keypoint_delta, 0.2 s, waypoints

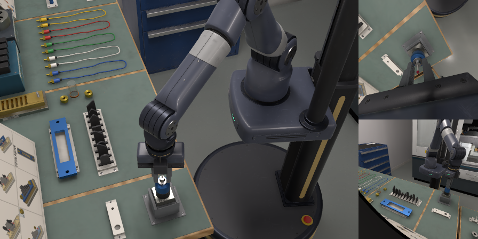R -46 910 606, 0 100 0, 100 0 0, 21. Base. Camera 1054, 0 75 66, 100 0 0

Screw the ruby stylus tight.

R500501500522499493477499508
